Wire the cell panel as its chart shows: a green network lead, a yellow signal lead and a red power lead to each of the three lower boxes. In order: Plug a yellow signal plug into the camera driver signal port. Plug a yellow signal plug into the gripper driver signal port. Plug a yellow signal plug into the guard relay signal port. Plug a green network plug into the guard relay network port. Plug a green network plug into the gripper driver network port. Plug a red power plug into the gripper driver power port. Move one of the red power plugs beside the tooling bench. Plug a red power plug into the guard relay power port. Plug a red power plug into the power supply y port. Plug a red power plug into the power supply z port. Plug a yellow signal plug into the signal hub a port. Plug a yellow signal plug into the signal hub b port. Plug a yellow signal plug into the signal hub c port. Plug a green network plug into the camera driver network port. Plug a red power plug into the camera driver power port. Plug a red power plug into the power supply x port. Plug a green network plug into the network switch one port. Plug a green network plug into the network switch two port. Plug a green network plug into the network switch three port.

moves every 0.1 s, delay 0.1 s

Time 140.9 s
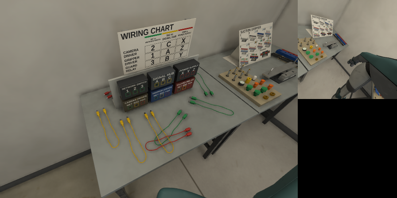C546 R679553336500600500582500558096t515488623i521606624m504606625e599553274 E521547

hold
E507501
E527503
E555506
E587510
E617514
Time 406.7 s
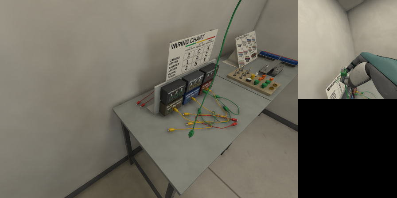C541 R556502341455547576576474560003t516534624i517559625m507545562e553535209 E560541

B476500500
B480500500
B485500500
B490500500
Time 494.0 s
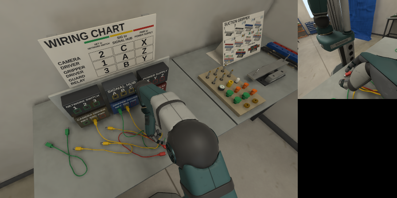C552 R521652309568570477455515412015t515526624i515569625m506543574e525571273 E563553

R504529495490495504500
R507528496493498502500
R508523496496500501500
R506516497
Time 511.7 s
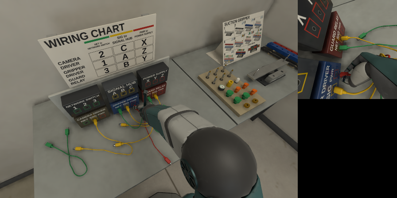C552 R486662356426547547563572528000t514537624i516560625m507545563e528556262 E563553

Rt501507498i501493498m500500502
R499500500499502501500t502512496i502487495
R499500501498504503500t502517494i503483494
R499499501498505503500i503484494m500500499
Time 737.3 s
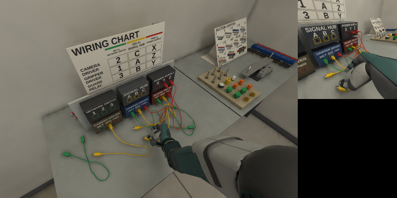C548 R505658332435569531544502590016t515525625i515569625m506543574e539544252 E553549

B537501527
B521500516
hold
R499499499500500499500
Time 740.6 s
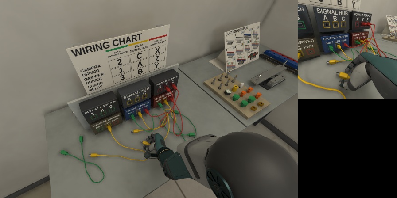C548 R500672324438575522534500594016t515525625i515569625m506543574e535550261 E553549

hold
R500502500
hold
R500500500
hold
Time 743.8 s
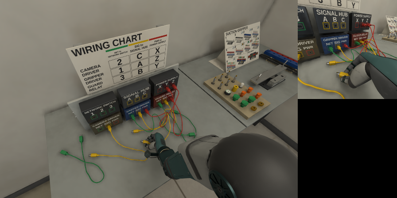C548 R501670324438575522534500594001t515535624i516559625m507544564e536549260 E553549

R500476502496504505500
R500474503494507508500
R500474504493510510500
R500476504492511510500
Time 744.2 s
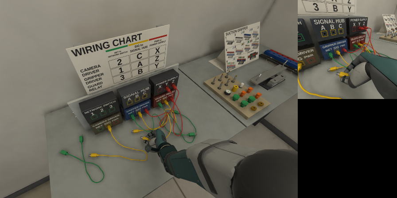C548 R501661325435572523539507592002t515535624i516559625m507545563e539543252 E553549

R500479505491511510500
R499481506491511510500
R498483507490511509500
R496484508490510508500
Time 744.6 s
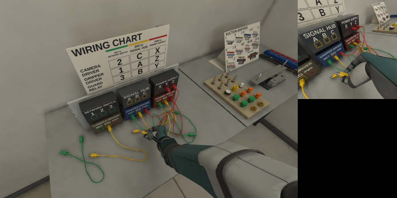C548 R500651327428565525551525583002t515535624i516559625m507545563e542539244 E553549

R495484509490511508500
R495485510489511508500
R494487511489511507500
R493488513489511507500
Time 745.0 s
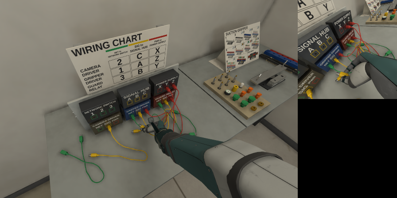C548 R498644331424560527559543569002t515535624i516559625m507545563e543537240 E553549

R492489514489511506500
R491489515489512506500
R490490518489512505500
R489490522489512505500t507536481
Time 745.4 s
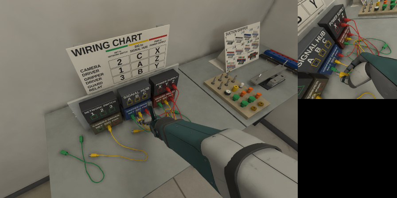C548 R494640337424557530564558550002t515535624i516559625m507545563e542538241 E553549

R487491524491509504500
R485492524494507503500
R486494522
R489496519499501501500
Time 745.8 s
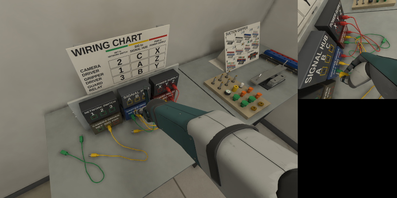C548 R489636347425557534566568533002t516535624i516559625m507545563e539541248 E553549

R492498514
R494498510
R496499505
R499499502
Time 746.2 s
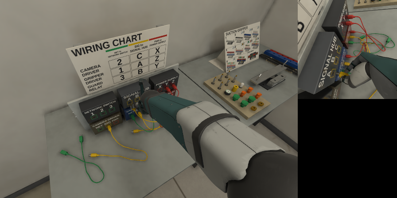C548 R485635353425557534566568531002t516535624i516559625m507545563e537544252 E553549

hold
hold
R499500500501500501500
R498499501502501501500
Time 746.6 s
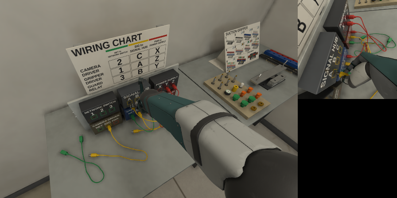C548 R485635354425557534566568531002t516535624i516559625m507545563e536544253 E553549

R498499502502501501500
R499499502501500501500
hold
hold
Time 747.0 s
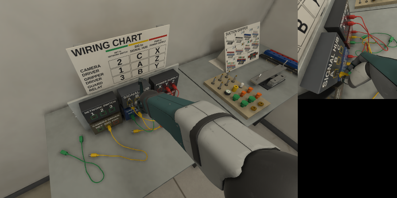C548 R484634354424555535565569533002t516535624i516559625m507545563e536544253 E553549

R500500500
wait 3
R500501500
hold
hold
R500500500
hold
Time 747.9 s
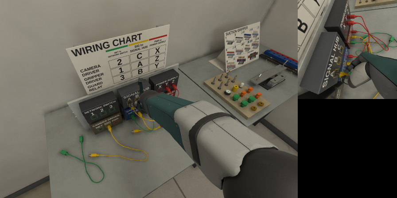C548 R484635354424555535565569533002t516535624i516559625m507545563e536544253 E553549

R499500501
hold
R500500501
R500500501
hold
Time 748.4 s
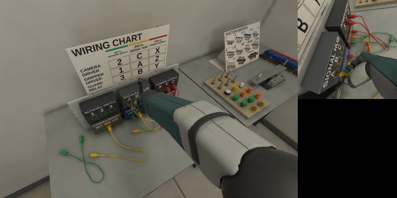C548 R484635355424555535565569533002t516535624i516559625m507545563e536545253 E553549

R499499502
hold
R500500500
hold
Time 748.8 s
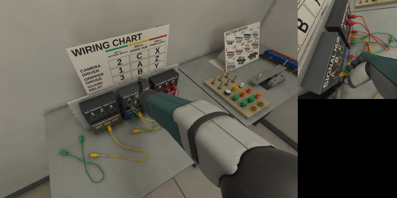C548 R483635355424555535565569533002t515536624i516559625m507545563e536545254 E553549

hold
hold
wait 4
R501500500
hold
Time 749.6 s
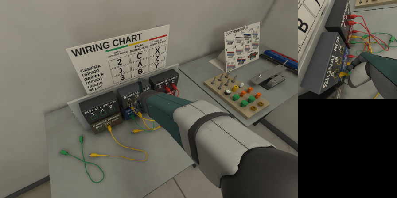C548 R483635355424555535565569533002t516536624i516559625m507545563e536545253 E553549

hold
R500500501
hold
hold
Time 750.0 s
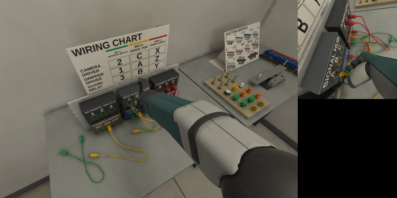C548 R484635355424555535565569533002t516535624i516559625m507545563e536545254 E553549

R499500502
hold
R498500502
R500500500
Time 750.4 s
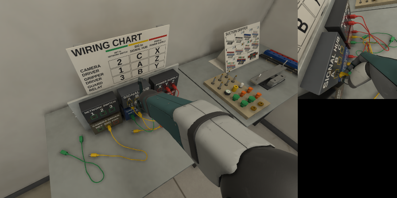C548 R483635355424555535565569533002t515536624i516559625m507545563e536545254 E553549

hold
hold
hold
hold
hold
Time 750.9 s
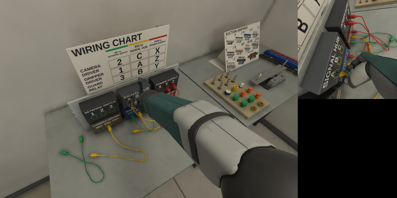C548 R484635355424555535565569533002t516536624i516559625m507545563e536545254 E553549

hold
R500500500
hold
R500501500
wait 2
R500499501
hold
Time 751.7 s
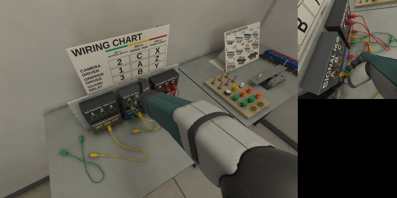C548 R484635355424555535565569533002t516535624i516559625m507545563e536545254 E553549

R499499501
R499500501
hold
R500500501
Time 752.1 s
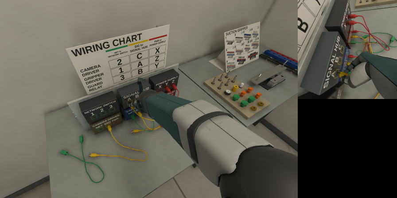C548 R483635355424555535565569533002t516535624i516559625m507545563e536545254 E553549

R500499501
hold
R499499502
hold
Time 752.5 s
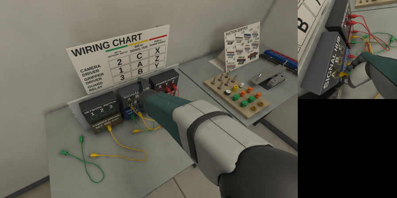C548 R483635355424555535565569533002t516535624i516559625m507545563e536545254 E553549

hold
R499500501
R498499502
hold
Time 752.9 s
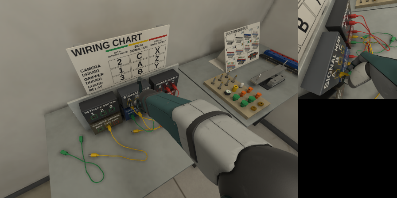C548 R483635356424555535565569532002t516535624i516559625m507545563e535545254 E553549

hold
R499500502
R499500503
hold
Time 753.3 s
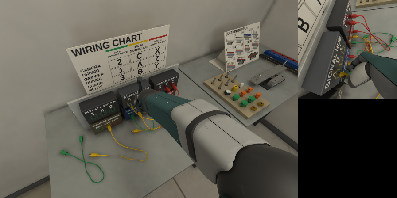C548 R483635356424555535565569532002t516535624i516559625m507545563e535545255 E553549

R500500500
hold
hold
hold
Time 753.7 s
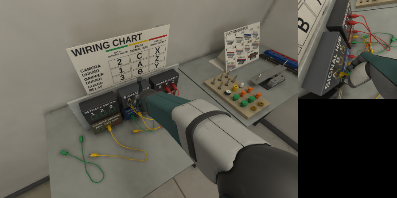C548 R483635356424555535565569533002t516535624i516559625m507545563e535545255 E553549

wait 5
R500500501500501501500
hold
R499500502500501501500
R498500502500501501500
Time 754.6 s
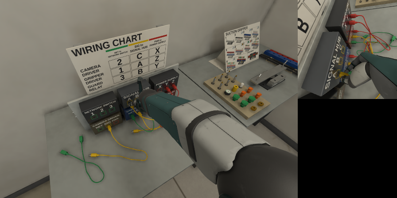C548 R483635356424554536565569532002t516535624i516559625m507545563e535545255 E553549

R498499503500501501500
R498499504500502501500
hold
R497500503500501501500
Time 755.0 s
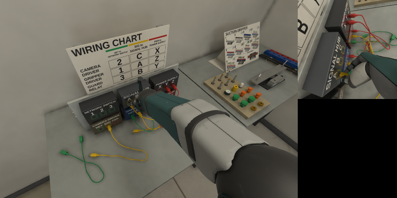C548 R482635357424553537564570530002t515536624i516559625m507545563e535546255 E553549

R497501504500501501500
R497501504500502501500t507535482i508465480
R497500505
R496500505500501501500
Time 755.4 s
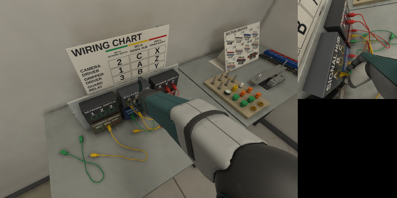C548 R482635357424553538564571528002t515536624i516559625m507545563e535546255 E553549

R496500505500501501500
R497500504500501501500
R497500504
R497500505
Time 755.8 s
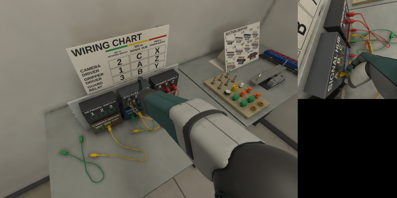C548 R482635358424552539564572527002t515536624i516559625m507545563e534546256 E553549

R497500505
R497500505
R496500506
R496500507
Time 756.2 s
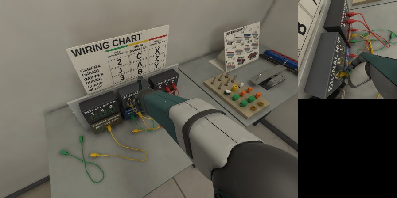C548 R482635358424553539564572527001t514536623i516560625m507545563e534546256 E553549

hold
hold
Rt506535481
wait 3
R496500505
R497500504
R498500504501499500500
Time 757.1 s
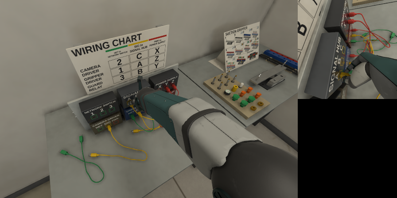C548 R482635359425553539564572527001t513537623i516560625m507545563e534547257 E553549

R498500503
R499500502501499499500
R499499501501498499500
R499499500
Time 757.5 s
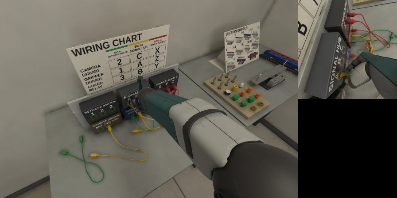C548 R482635358424553539564571528001t513536623i516560625m507545563e534546256 E553549

R500500500501499500500
R500500499
hold
hold
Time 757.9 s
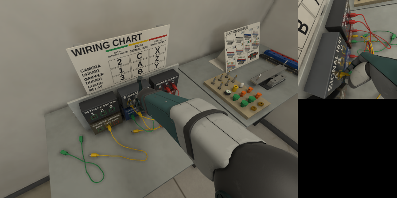C548 R482635358424553538564571529001t514536623i516560625m507545563e535546255 E553549

hold
R500499499500499499500
R501499499501498499500
R501500498
R501500498501499499500
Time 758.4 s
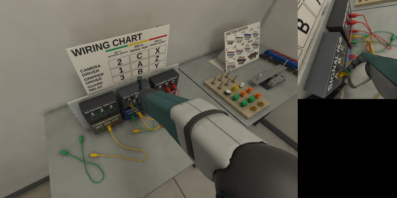C548 R482635357424554537565570531001t515536623i516560625m507545563e535546255 E553549

hold
hold
R501500498500500500500
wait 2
R500500499
Rt503527488i506472486
R500500500t501509497i502490497
Rt500499500i500501500
Rt500497500i500503500
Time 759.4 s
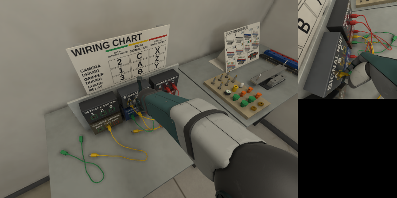C548 R482635358424554536565569532003t515535624i516561625m507545563e535546255 E553549

Rt500496500i499505500
Rt500491500i499508500m500501503
Ri500506500m500499504
Rt500495501i500502500m500499508
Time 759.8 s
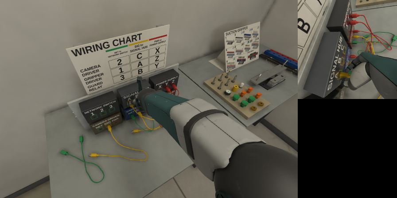C548 R482635358424554536565569532013t515528624i515568625m507545565e535546255 E553549

R501499499
R504496497m500500506
R509492494m500500503
R515488490500501499500
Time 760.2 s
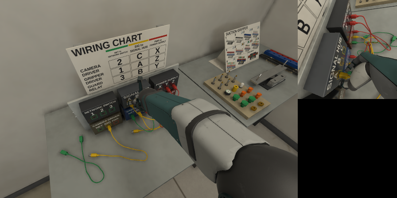C548 R483634357424554537565569532016t515525625i515569625m507543572e535545255 E553549

R520485487m500500501
R520481484501498497500
R516477482501494495500
R509476484501490493500
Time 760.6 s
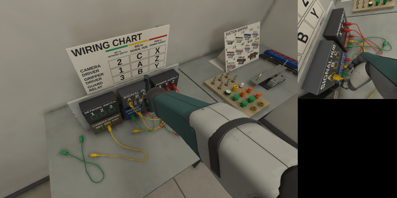C548 R491627351425556536566567534016t515525625i515569625m507543574e540541248 E553549

R503478488501487492500
R499482491501485491500
R497485491502484491500
R496490490502484492500
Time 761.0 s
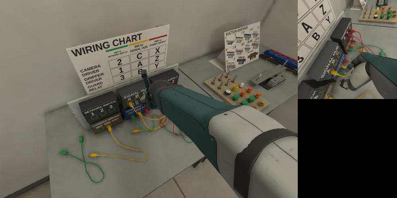C548 R492619346427564523566559547016t515525625i515569625m507543574e543538241 E553549

R495496489502484492500
R493500488503484493500
R490501486504484493500
R488503484504484494500
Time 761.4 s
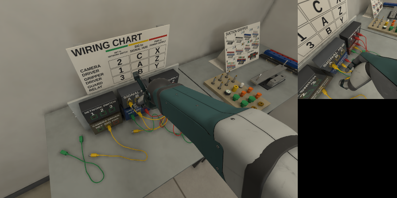C548 R490618340431572509559549564016t515525625i515569625m507543574e543537238 E553549

R487506484505484494500
R487508484505484494500
R486508484505485495500
R487509485505485495500
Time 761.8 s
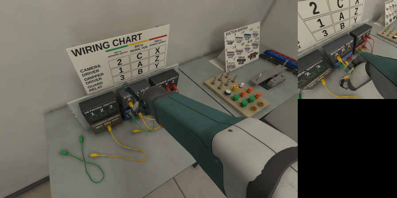C548 R485621333436577499546539580016t515525625i515569625m507543574e543536236 E553549

R487511487506484494500
R488512488506484494500
R489513490506485494500
R492515493506485494500
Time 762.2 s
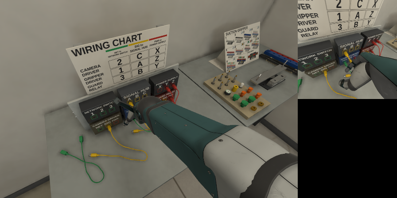C548 R481625328444583492530528591016t515525625i515569625m507543574e542536235 E553549

R495517496507486493500
R497520500507486493500
R497523503507486493500
R495527505508486493500
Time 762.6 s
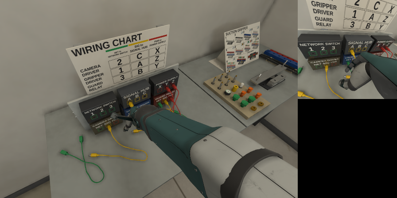C548 R479633327455589490512517598016t515525625i515569625m507543574e540537237 E553549

R494530506508486493500
R494533505507486493500
R494536506507487493500
R497538511506489493500
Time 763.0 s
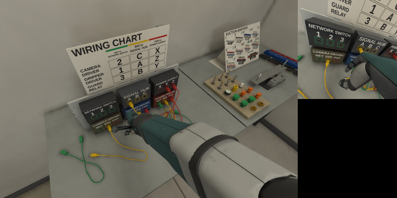C548 R477647330467594492493506600016t515525625i515569625m507543574e536541245 E553549

R501538516505491493500
R506532518504494494500
R510525517503497496500
R510517513
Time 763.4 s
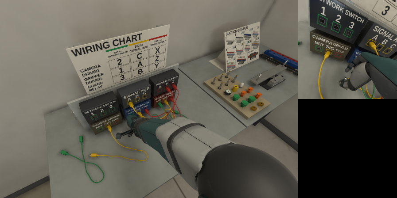C548 R478661336476597494481501598016t515525625i515569625m507543574e530548256 E553549

R508512509501501499500
R505506505
hold
R501499500500500500500
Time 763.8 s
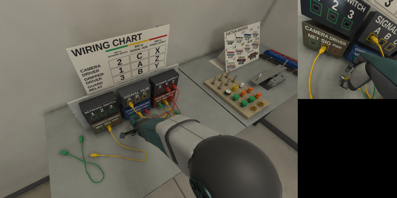C548 R481666339478597496482500598016t515525625i515569625m507543574e529551260 E553549

R501499500
Rt500502500
R500501500t501507499i501495499
R499502500t500502500i500499500
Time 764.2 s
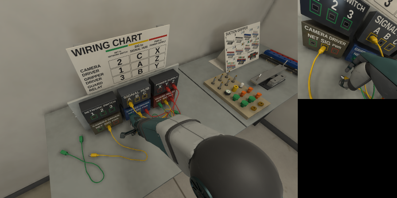C548 R481666339478597496482500598015t515526625i515568625m507543574e529551260 E553549

R499503501500499499500t500499500i500499500
R499504501
R500505501500499499500
R501505501501499499500
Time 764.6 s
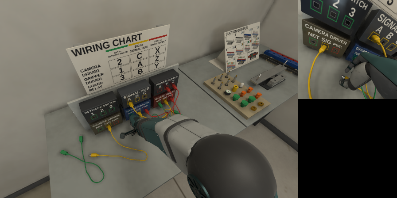C548 R481667340479598495481500598013t515527624i515567625m507543574e529552261 E553549

R502506501501499499500
R502506501500499499500
R503505501500499499500
R504505501m499500501
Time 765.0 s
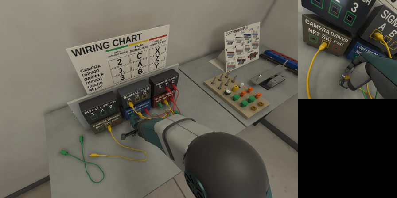C548 R481670340480598496479500598014t515527624i515567625m507543574e528553263 E553549

R504504501500500499500
R505503501
R505502501
R505502500
